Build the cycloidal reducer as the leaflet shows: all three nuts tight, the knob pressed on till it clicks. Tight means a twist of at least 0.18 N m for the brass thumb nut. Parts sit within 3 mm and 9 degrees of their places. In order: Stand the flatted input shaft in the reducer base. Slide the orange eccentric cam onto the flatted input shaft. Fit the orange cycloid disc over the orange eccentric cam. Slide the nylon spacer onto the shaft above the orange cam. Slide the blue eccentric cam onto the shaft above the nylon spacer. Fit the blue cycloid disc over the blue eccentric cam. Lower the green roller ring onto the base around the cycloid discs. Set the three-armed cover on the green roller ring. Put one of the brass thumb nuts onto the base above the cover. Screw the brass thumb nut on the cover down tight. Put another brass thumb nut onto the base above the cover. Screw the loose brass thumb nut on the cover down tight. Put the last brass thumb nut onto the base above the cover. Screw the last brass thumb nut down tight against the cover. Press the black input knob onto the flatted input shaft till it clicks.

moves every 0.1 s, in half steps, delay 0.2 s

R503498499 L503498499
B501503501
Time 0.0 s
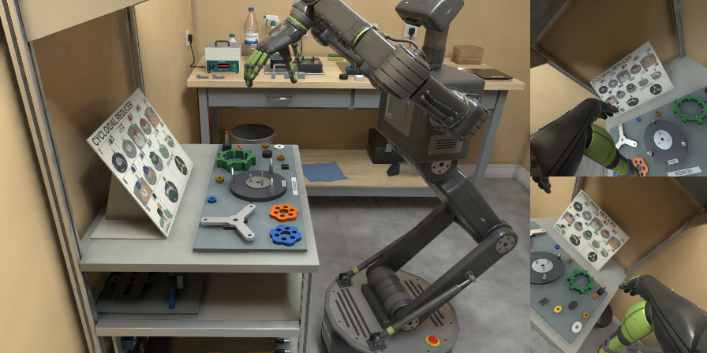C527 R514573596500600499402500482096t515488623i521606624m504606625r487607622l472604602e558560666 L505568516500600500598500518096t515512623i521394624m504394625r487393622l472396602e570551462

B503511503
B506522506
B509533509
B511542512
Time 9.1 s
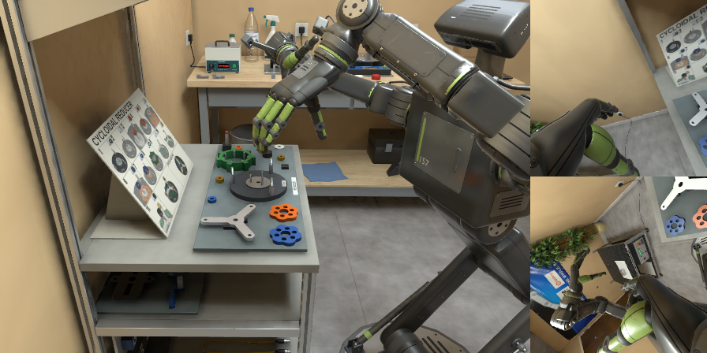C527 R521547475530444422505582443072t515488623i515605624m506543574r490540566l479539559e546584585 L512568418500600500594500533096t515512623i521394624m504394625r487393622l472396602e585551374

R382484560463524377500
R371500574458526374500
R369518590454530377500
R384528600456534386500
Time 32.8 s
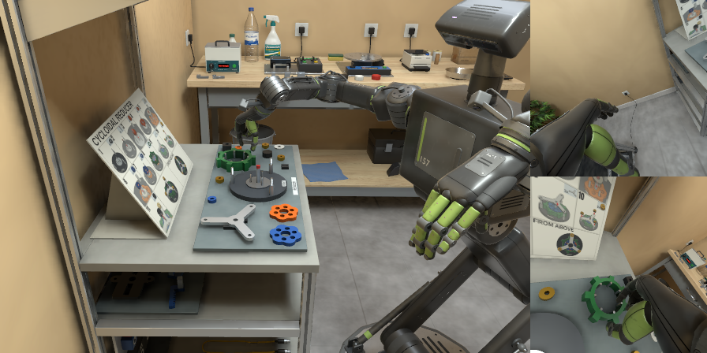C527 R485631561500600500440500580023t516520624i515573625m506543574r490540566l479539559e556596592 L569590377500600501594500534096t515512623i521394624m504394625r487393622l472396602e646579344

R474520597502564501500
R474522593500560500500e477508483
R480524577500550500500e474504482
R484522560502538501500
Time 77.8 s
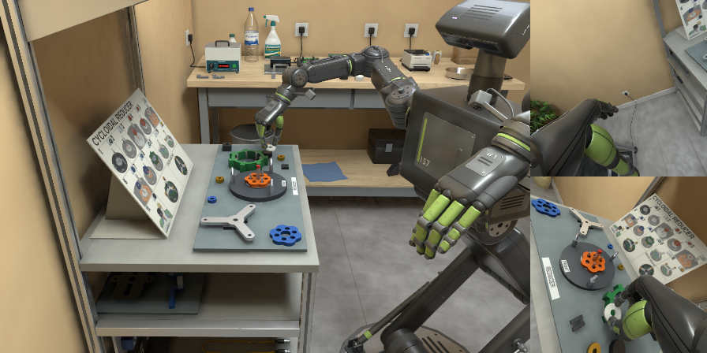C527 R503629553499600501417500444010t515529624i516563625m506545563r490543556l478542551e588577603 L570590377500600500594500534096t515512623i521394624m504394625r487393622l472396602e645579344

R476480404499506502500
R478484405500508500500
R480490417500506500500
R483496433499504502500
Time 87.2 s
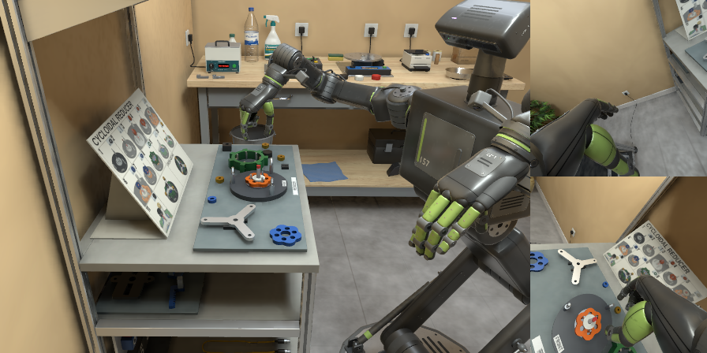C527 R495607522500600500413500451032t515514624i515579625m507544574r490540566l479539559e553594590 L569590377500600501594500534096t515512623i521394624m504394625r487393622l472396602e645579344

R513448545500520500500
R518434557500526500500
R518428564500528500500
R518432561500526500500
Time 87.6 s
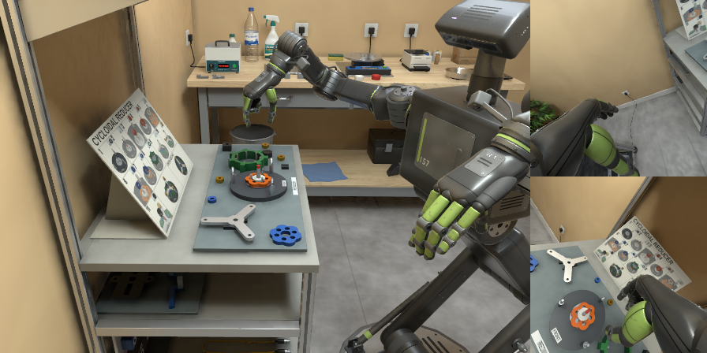C527 R498597531500600500406500465032t515514624i515579625m507544574r490540566l479539559e555591592 L569590377500600501594500534096t515512623i521394624m504394625r487393622l472396602e645579344

R514442550503522499500e501486498
R511458535503516499500
R507474522500510500500
R502488510
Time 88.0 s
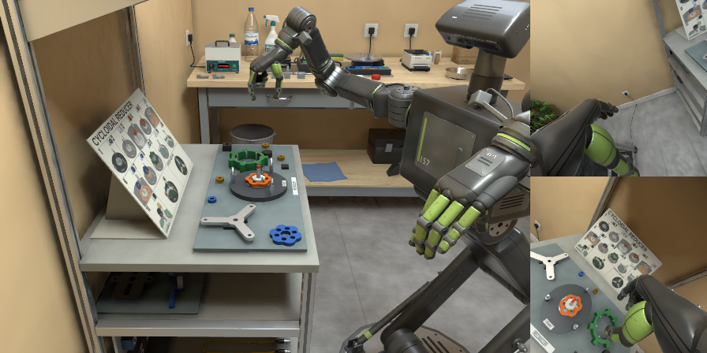C527 R501584542500600500402500481032t515514624i515579625m507544574r490540566l479539559e556588593 L570590377500600500594500534096t515512623i521394624m504394625r487393622l472396602e646579344

R501494503
hold
hold
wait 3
R500498487
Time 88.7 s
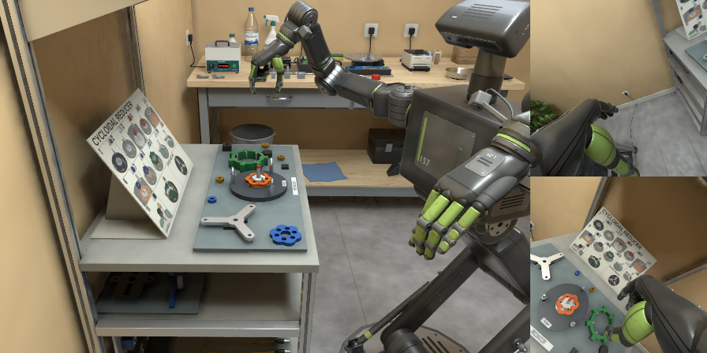C527 R501583544500600500402500483032t515514624i515579625m507544574r490540566l479539559e556588593 L570590377500600500594500534096t515512623i521394624m504394625r487393622l472396602e646579344

R501498473
R500500453
R500500432e457488466 Le500502500
R498498413e455474461
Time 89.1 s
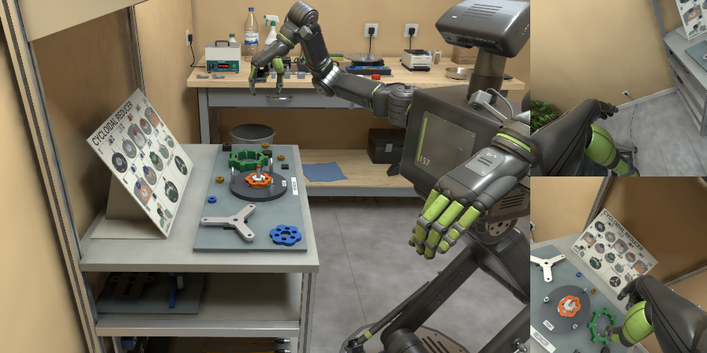C527 R501583538500600500402500483032t515514624i515579625m507544574r490540566l479539559e551588589 L570590377500600500594500534096t515512623i521394624m504394625r487393622l472396602e646579344

R499498402e453466455
R502498397e457456453
R501498399500500500500e461452450
R501500412e467456451
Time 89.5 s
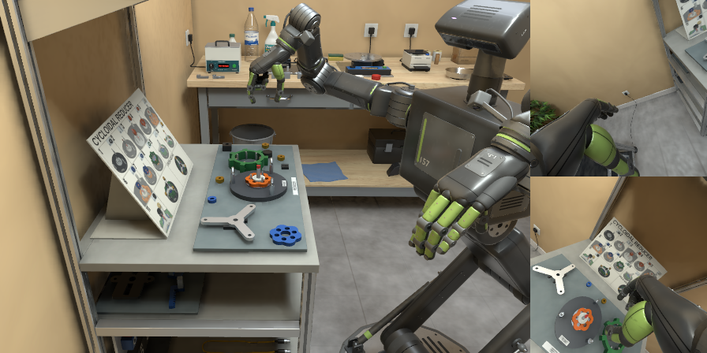C527 R501583517500600500402500483032t515514624i515579625m507544574r490540566l479539559e541581580 L569590377500600500594500534096t515512623i521394624m504394625r487393622l472396602e645579344

R501500426e475462457
R500498448e485470469
R501498469e493480483
R502498488
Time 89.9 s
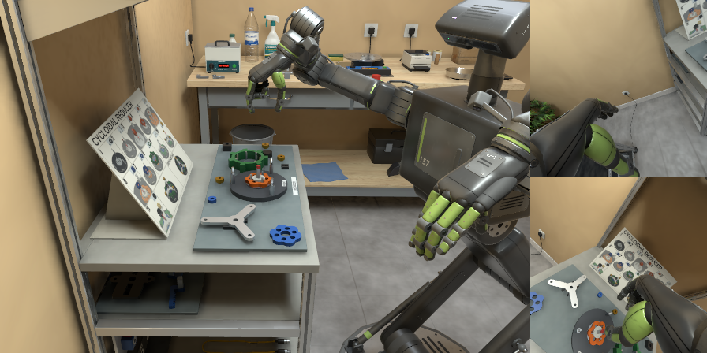C527 R501583500500600501402500483032t515514624i515579625m507544574r490540566l479539559e535572570 L569590377500600501594500534096t515512623i521394624m504394625r487393622l472396602e646579344

hold
hold
hold
hold
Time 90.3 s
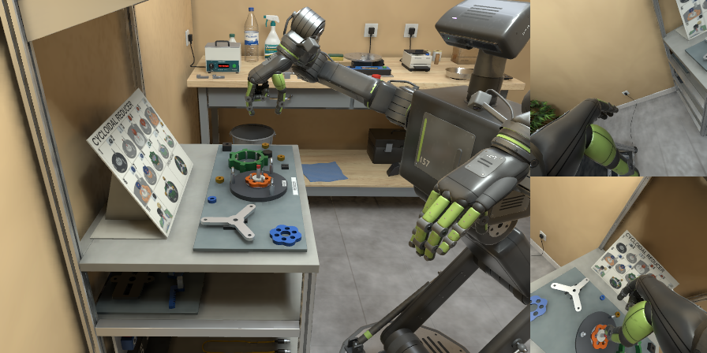C527 R501583498500600500402500483032t515514624i515579625m507544574r490540566l479539559e535571569 L569590377500600501594500534096t515512623i521394624m504394625r487393622l472396602e646579344

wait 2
R496508503500508500500t500505500i500495500
R487522502500518500500
R476540503502530501500t500505500i500495500
R463558506502544501500t500504500i500496500e492500489
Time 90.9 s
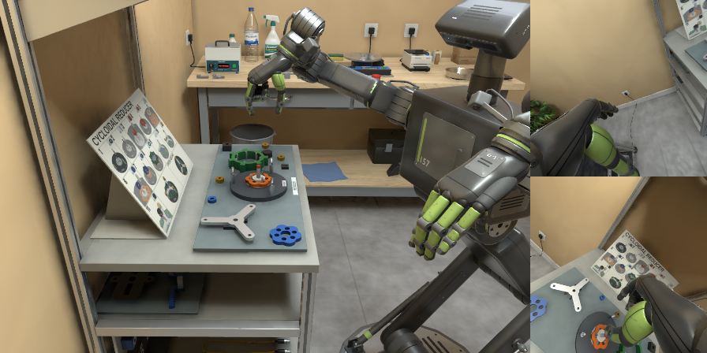C527 R500584499500600500401500487029t515517624i515577625m507544574r490540566l479539559e534572569 L569590377500600501594500534096t515512623i521394624m504394625r487393622l472396602e646579344

R454574505499556502500t500501500i500499500e490496481
R449582507499562502500t500503499i500496499m500500499r500500499e484496471
R446586508502564501500t500499500i500501500m500499500r500501500e480490460
R444586507501566503500t500499500i500501500r500501500e478490452
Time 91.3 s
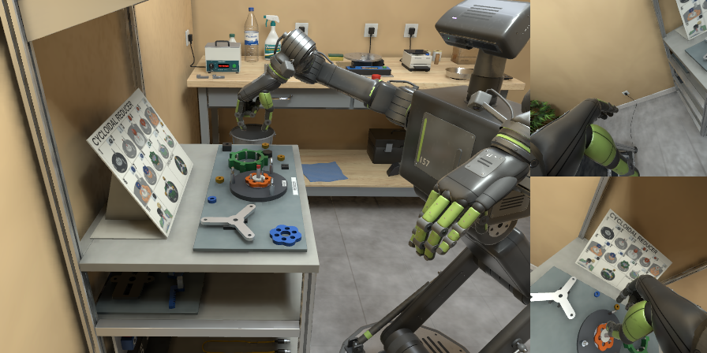C527 R491599499501600500403501523023t515521624i515573625m507544574r490540566l479539559e531572565 L569590377500600501594500534096t515512623i521394624m504394625r487393622l472396602e646579344

R447584506501566503500r500500501e473500443
R447586506501566503500e471508435
R446586508501566503500e471518431
R449584507499564502500e472532429
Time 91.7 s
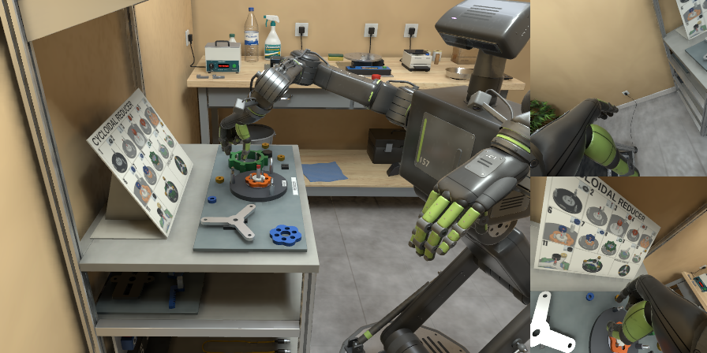C527 R478618501501600500426500567023t515520624i515573625m507543574r490540566l479539560e526571552 L569590377500600501594500534096t515512623i521394624m504394625r487393622l472396602e646579344

R454576505499558502500
R461564506501550503500r500500499
R472544506501534503500
R485526503499520502500
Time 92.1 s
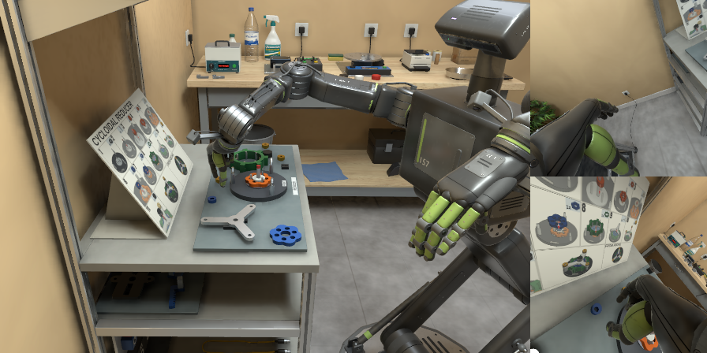C527 R467636502501600500465500594023t515520624i515573625m507543574r490540567l479539560e520580537 L569590376500600501594500534096t515512623i521394624m504394625r487393622l472396602e645579344

R494510503499510502500
hold
R502496501500500500500
hold
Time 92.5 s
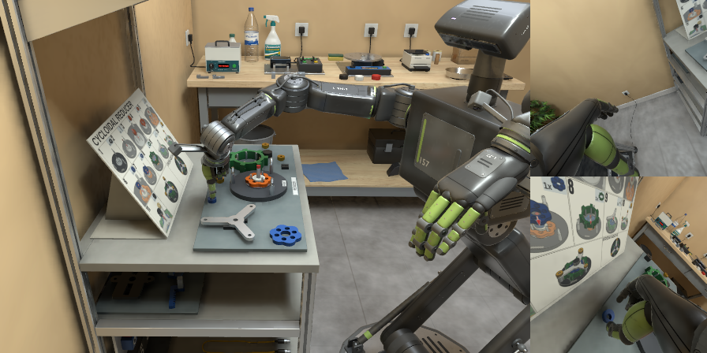C527 R463642502500600500479500598023t515520624i515573625m507543574r490540566l479539559e519583533 L569590377500600501594500534096t515512623i521394624m504394625r487393622l472396602e646579344

R500498500
hold
hold
hold
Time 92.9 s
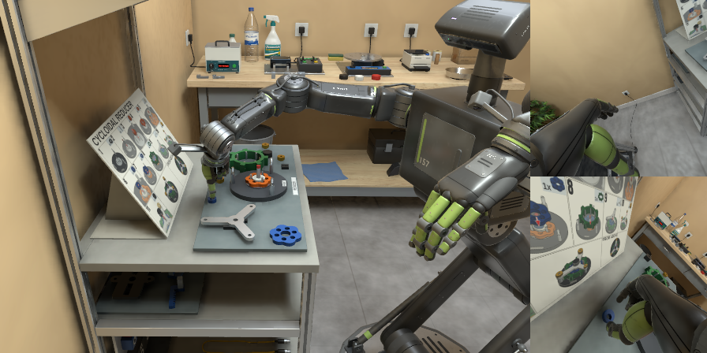C527 R463642502500600500478500598023t515520624i515573625m507543574r490540566l479539559e519583533 L569590376500600501594500534096t515512623i521394624m504394625r487393622l472396602e646579344

hold
R503498504
R502498505
hold
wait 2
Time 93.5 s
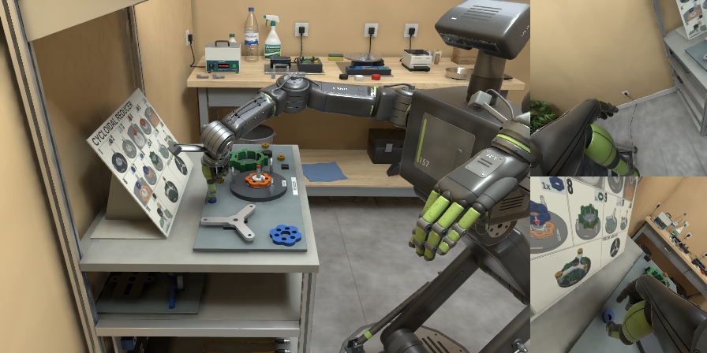C527 R463642502500600500478500598023t515520624i515573625m507543574r490540566l479539559e519583533 L569590377500600501594500534096t515512623i521394624m504394625r487393622l472396602e646579344

R502500501
R504504500
R504508500
R504508500
R503508499
R503508499
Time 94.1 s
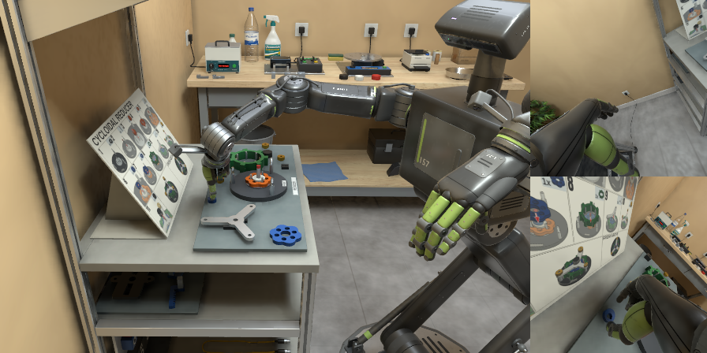C527 R464643502500600500478500598023t515520624i515573625m507543574r490540566l479539559e519584533 L569590377500600501594500534096t515512623i521394624m504394625r487393622l472396602e646579344

R502508501
R504508502
R503508504
R501508503
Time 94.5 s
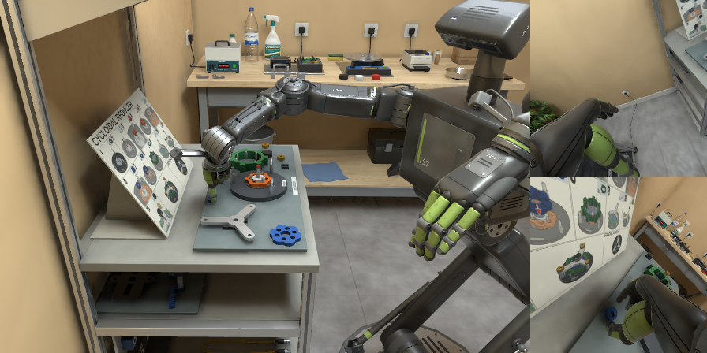C527 R464645502500600500478500598023t515520624i515573625m507543574r490540566l479539559e519585533 L569590376500600501594500534096t515512623i521394624m504394625r487393622l472396602e646579344

R501508503
R502510501
R502510501
R501498503
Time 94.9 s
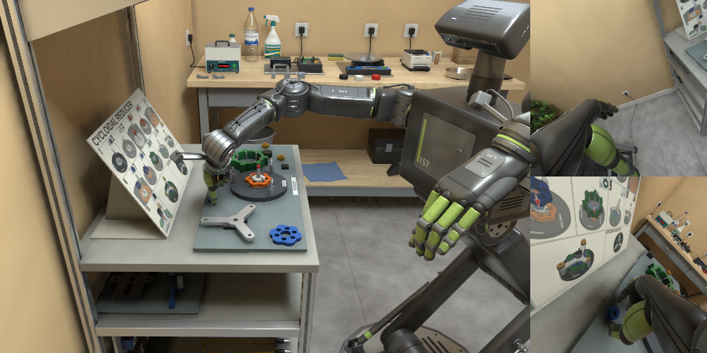C527 R464647502500600500478500598023t515520624i515573625m507543574r490540566l479539559e519586533 L569590377500600501594500534096t515512623i521394624m504394625r487393622l472396602e646579344

R501496503
hold
hold
hold
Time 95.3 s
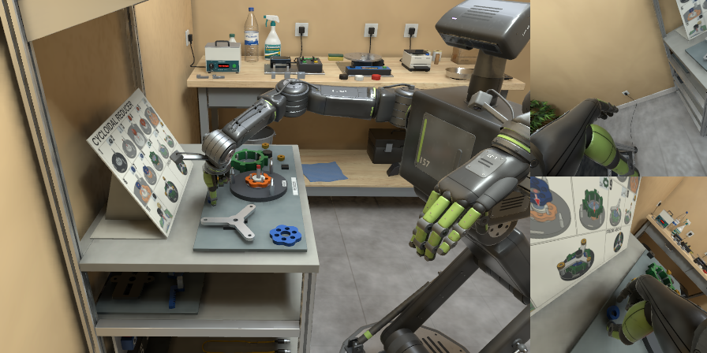C527 R464647502500600500478500598023t515520624i515573625m507543574r490540566l479539559e519586533 L569590376500600501594500534096t515512623i521394624m504394625r487393622l472396602e646579344

hold
R501498498t500504500i500496500
R500498496
Rt500504500i500496500
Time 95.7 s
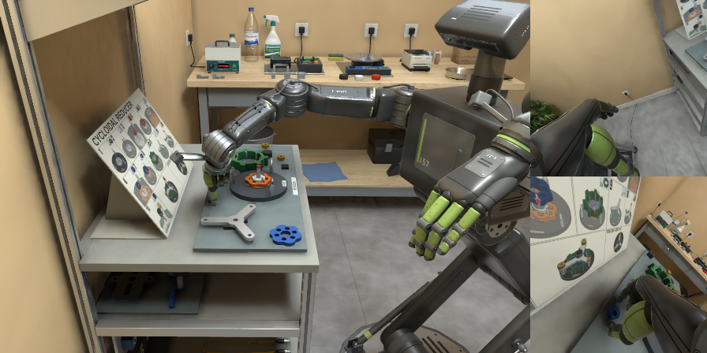C527 R464647502500600500478500598023t515520624i515573625m507543574r490540566l479539559e519586533 L569590377500600501594500534096t515512623i521394624m504394625r487393622l472396602e646579344

Rt500504500i500496500
Ri500496500
Rt500503500i500496500
Rt500504500i500496500
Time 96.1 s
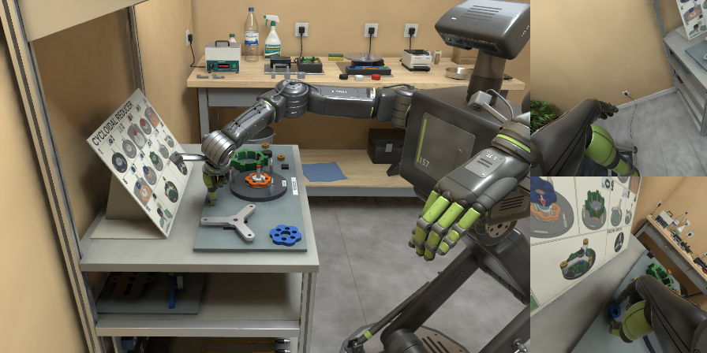C527 R464647501500600500478500598015t515526624i515568625m507543574r490540566l479539559e519586532 L569590376500600501594500534096t515512623i521394624m504394625r487393622l472396602e646579344

Ri500495500
Rt500501500i500499500
Rt500506498i501493498m500501499r500500499l500500499
Rt501513496i502487495m500500497r500500497l500500497
Rt501517495i502484495m500500497
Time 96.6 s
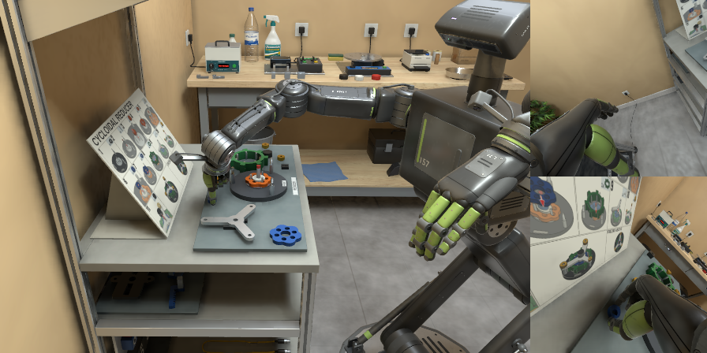C527 R464647501500600500478500598011t515528624i515565626m507543574r490540566l479539559e519586532 L569590376500600501594500534096t515512623i521394624m504394625r487393622l472396602e646579344

Rm500500497r500500497l501500497
Rm500500497r500500497
Rt502516495i503485495m500500497l501501498
Rm500500497r500500497l500500498
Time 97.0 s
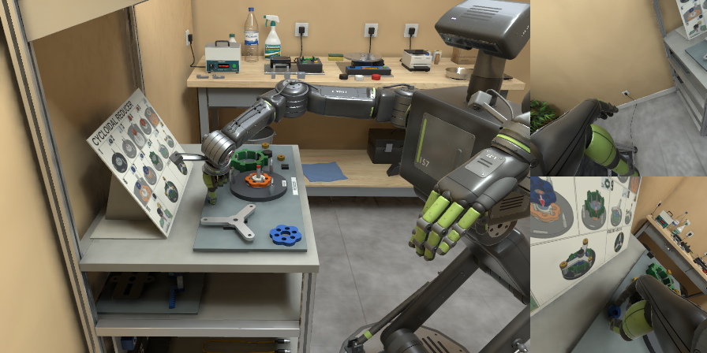C527 R464647501500600500478500598009t515529624i515563625m507544570r490540562l479539556e519586532 L569590376500600501594500534096t515512623i521394624m504394625r487393622l472396602e646579344

hold
Rm500500497r500501497l500500498
hold
Rm500500497r500501498l500501498
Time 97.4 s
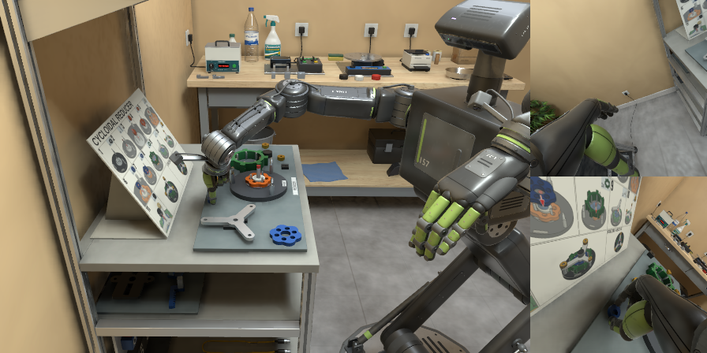C527 R464647501500600500478500598009t515529624i516564625m507544567r490540559l479539554e519586532 L569590377500600501594500534096t515512623i521394624m504394625r487393622l472396602e646579344

hold
hold
R504490502500498500500t503516496m500501499r499501499l500501499
R505482503500494500500
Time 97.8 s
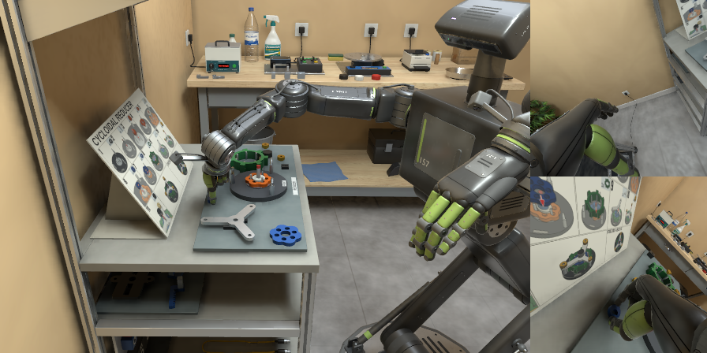C527 R464647501500600500478500598009t515529624i516564625m507544564r490541557l478541551e519586532 L569590377500600501594500534096t515512623i521394624m504394625r487393622l472396602e646579344

R508470506500482500500
R512460511500468500500t502516495r500502499
R518458514498452499500
R523462517498442499500
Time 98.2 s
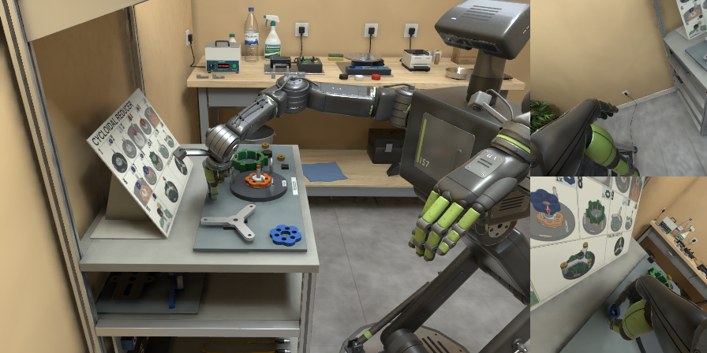C527 R465641502500600501465499594010t516529624i516564625m507545563r490542556l478541551e520582538 L569590376500600501594500534096t515512623i521394624m504394625r487393622l472396602e646579344

R526472518500436500500e525474577
R527480517500434500500
R527484517499434497500
R525484517499434497500
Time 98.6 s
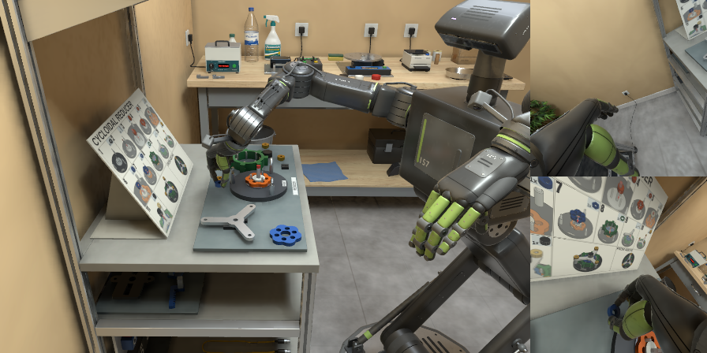C527 R471635505500600501426499567010t516529624i516564625m507545563r490543555l478541551e526577555 L569590377500600501594500534096t515512623i521394624m504394625r487393622l472396602e645580344

R526486518498434499500
R527486517498432499500e549502575
R527484517500432500500
R527484517500434500500
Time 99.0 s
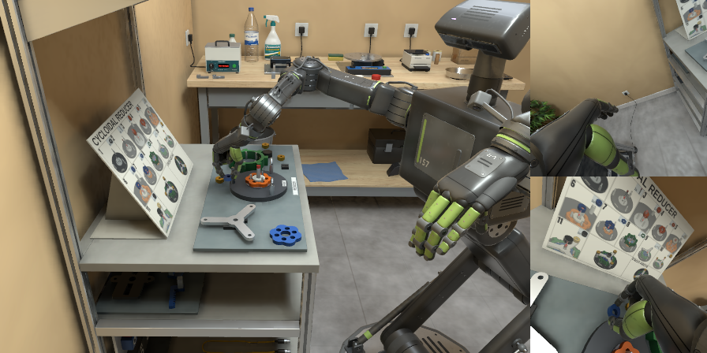C527 R476632509500600500402500521010t516529624i516564625m507545563r490543555l478541551e535578572 L569590377500600501594500534096t515512623i521394624m504394625r487393622l472396602e645579344

R527486517499434497500
R526484518499432497500
R526484518498432499500
R527486517498432499500
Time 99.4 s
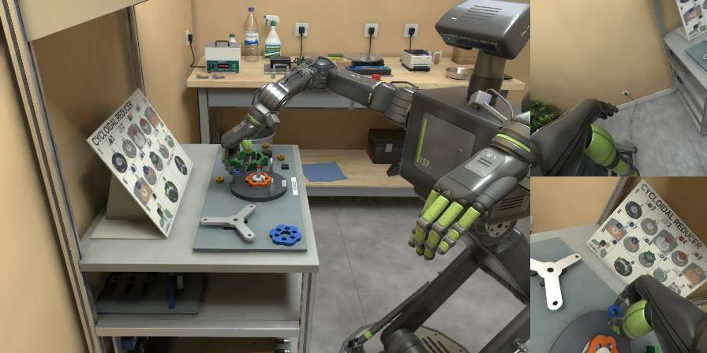C527 R482629512500600501404500470010t516529624i516564625m507545563r490543555l478541551e546581585 L569590377500600501594500534096t515512623i521394624m504394625r487393622l472396602e645579344

R527486517500432500500
R526486516500432500500
R526488516499432497500
R526488516499432497500
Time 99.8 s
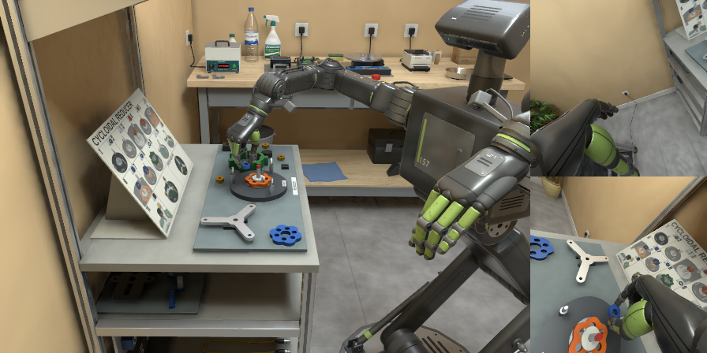C527 R488626516499600500432500427010t516529624i516564625m507545563r490543555l478541551e553584591 L569590377500600501594500534096t515512623i521394624m504394625r487393622l472396602e645579344

R527492517500432500500e502498501
R526494516500436500500e494492495
R522498514500446500500
R518504509501456498500
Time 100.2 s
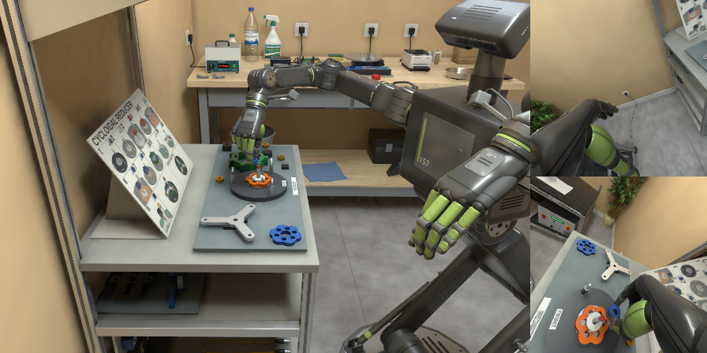C527 R493624519499600500475500403010t516529624i516564625m507545563r490543555l478541551e554584591 L569590377500600500594500534096t515512623i521394624m504394625r487393622l472396602e646579344

R511508506501472498500
R505508503500486500500
hold
R502500501
